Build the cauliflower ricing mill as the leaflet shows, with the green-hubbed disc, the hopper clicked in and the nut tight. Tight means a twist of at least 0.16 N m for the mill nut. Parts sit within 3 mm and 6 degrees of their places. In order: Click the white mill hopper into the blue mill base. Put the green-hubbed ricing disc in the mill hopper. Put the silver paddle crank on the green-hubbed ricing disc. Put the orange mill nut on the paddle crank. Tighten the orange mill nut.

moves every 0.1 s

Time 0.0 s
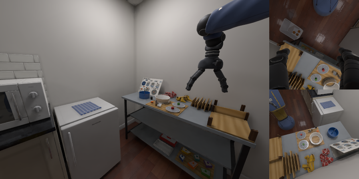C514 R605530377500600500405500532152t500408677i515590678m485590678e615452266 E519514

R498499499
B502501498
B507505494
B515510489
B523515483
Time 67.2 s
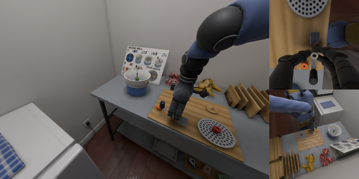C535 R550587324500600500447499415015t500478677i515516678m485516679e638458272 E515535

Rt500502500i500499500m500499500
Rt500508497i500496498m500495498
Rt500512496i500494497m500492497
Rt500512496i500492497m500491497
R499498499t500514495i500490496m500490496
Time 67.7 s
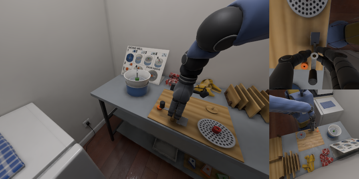C535 R550587324500600500447499415011t500481676i515515678m485514678e638458272 E515535

R499496499t500514494m500489495
R499494498t500515494i500488495m500489495
R498492498
R498491498i500488496m500489496
R498489498t500515494e500495492
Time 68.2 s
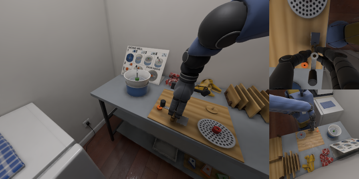C535 R550585323500600500447500415010t500481676i515515677m485513678e638457271 E515535

R498487498t500517493i500486495m500487495
R498485499t500520492i500485494m500485494
R499484499t500521491i500484493
R499484500t500518492i500486494m500486494
R499484500t500514495i500489496m500489496
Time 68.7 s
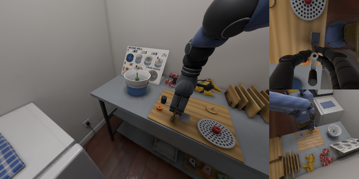C535 R550578323500600500447500415009t500482676i515514678m485513678e638454266 E515535

R499483500
R499484500t500516493i500487494m500488495
R498490500t500519492i500485494m500486494e499497494
Rt500521490i500484493m500485493
hold
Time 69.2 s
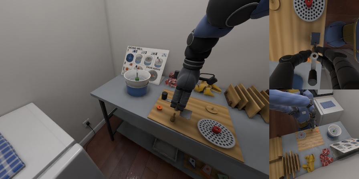C535 R550572324500600500447500415010t500482676i515514678m485513678e637452263 E515535

Rt500520491
R499497500
R495490504
R491482509
R488476514
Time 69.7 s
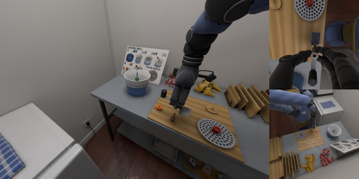C535 R549570325500600500447499415009t500482676i515514678m485513678e635450263 E515535

R487473517e485489500
R484473521
R481474524
R479479529
R478483532
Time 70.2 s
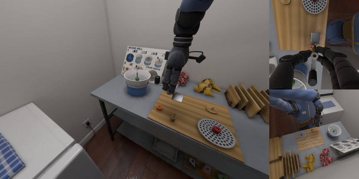C535 R540556338500600499447499415009t500482676i515514678m485513678e625445267 E515535

R476486535e470493521
R475487537
R472487539
R470488541
R469490544e459498527
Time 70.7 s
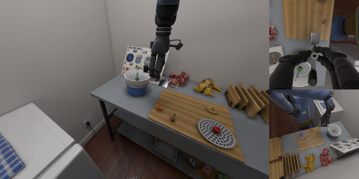C535 R527550358500600499447499415009t500482676i515514678m485513678e606442280 E515535

R469492544
R472494541
R477496537
R479497535
R479498534
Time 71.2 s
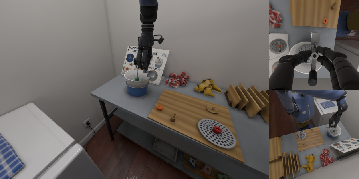C535 R514548379500600499447499415009t500482676i515514678m485513678e586443293 E515535

R480498531
R483499529
R486500525e475506514
R488501520
R492500511
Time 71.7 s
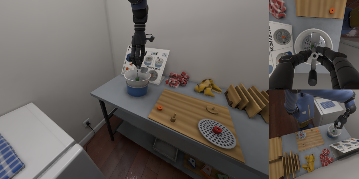C535 R506548394500600499447499415009t500482676i515514678m485513678e572446301 E515535

R496499504
hold
hold
hold
hold
hold
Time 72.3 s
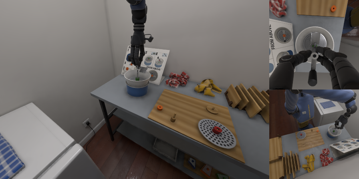C535 R505548395500600500447499415009t500482676i515514678m485513678e571446301 E515535

R499499498500500499500
R498500498500500498500
R497501498500500497500
R496502499501500497500
R497502499
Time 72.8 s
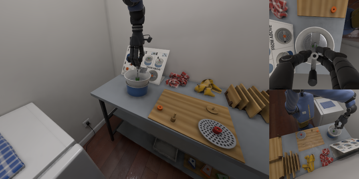C535 R505549395504600500447502415009t500482676i515514678m485513678e568446301 E515535

R498502499500500499500i500483492m500486494
R499502499
R499502499
hold
hold
hold
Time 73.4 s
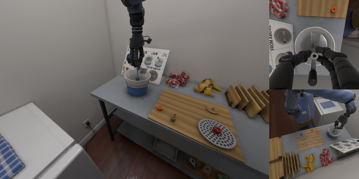C535 R505551395504600500447502415009t500482676i515514677m485513678e567446302 E515535

R498500499
R498501499
R499502499
R499503500
R498504500
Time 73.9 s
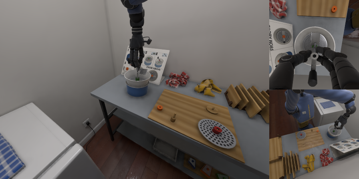C535 R505552395504600500447502415009t500482676i515514677m485512677e568447303 E515535

R498506500
R498508500
R498509500
R498509500
R498506500
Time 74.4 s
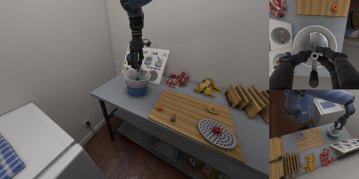C535 R505555395504600499447502415008t500482676i515514677m485512677e568448304 E515535

hold
hold
hold
hold
hold
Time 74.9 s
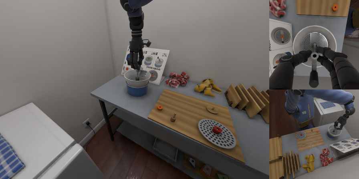C535 R505555395504600500447502415008t500482676i515514677m485512677e568448304 E515535

hold
R499500499
hold
R499501499
R499502499
R499503499
